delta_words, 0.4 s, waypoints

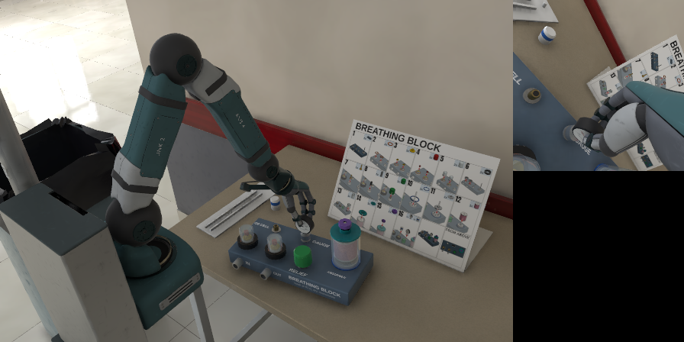R 23 874 1095, 16 96 -22, 57 9 82, 15, tips 15 31 124, 20 60 125, 4 61 125. Base. Camera 996, -6 54 84, 99 12 0

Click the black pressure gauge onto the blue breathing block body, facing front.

R down 6 tipaway 0 close 15t501519494i500487495m501493497 B500500500
